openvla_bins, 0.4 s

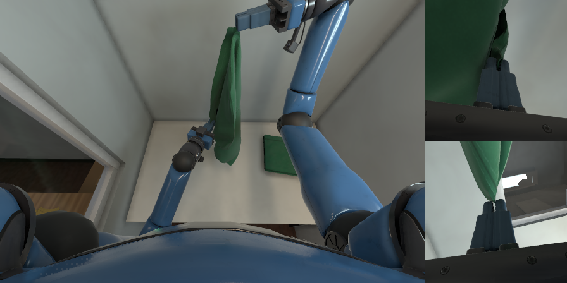R 67 -282 364, -97 24 6, 17 83 -53, 3. L -6 -77 668, 41 -65 63, -91 -35 23, 3. Base. Head 0 57. Camera 956, 0 -54 -84

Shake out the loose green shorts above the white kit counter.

128 128 128 128 128 128 13 128 128 128 128 128 128 5 128 128 128 128 128
